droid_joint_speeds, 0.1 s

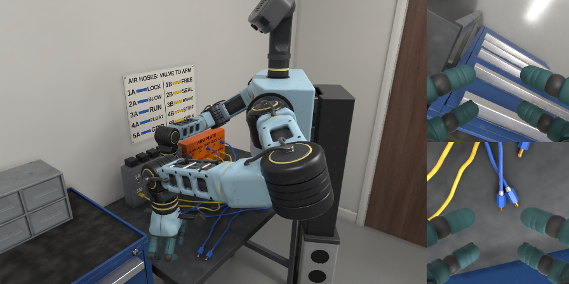R joints 53 22 -74 97 57 -95 -63, 420 -36 956, -1 -1 -100, -67 74 0, 34, tips 19 -25 110, 19 25 109, -19 25 109, -19 -25 110. L joints 74 104 -92 136 81 -76 -56, 294 372 1030, 0 -1 -100, -1 100 -1, 33, tips 19 25 110, 19 -25 110, -19 -25 110, -19 25 109. Torso joints 832. Base. Camera 84 919 1549, 17 -91 -37, -99 -17 -2

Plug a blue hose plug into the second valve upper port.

[-0.07, -0.21, -0.16, -0.43, -0.10, 0.15, -0.19, 0.75, 0.000, 0.045, 0.001, 0.000, -0.051, 0.001, 0.000, -0.051, 0.001, 0.000, 0.047, 0.002, 0.00, 0.00, 0.00, 0.00, 0.00, 0.00, 0.00, 0.70, 0.000, 0.000, 0.000, 0.000, 0.000, 0.000, 0.000, 0.000, 0.000, 0.000, 0.000, 0.000, -0.001, 0.000, 0.000, 0.00]
